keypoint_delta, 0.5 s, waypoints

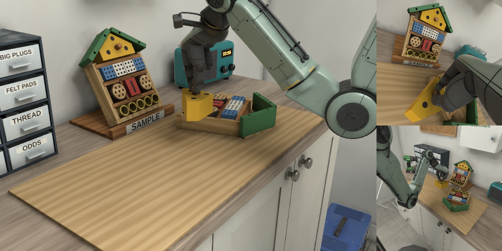R 15 299 933, -1 100 -1, -32 0 95, 3, tips 19 40 148, 22 69 150, 8 54 76, -14 52 68. Base. Camera 469, 0 40 92, 100 0 0

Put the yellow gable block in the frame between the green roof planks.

R601501571496500505507499498t503516496i503485494m500500500r500500500 B500500500
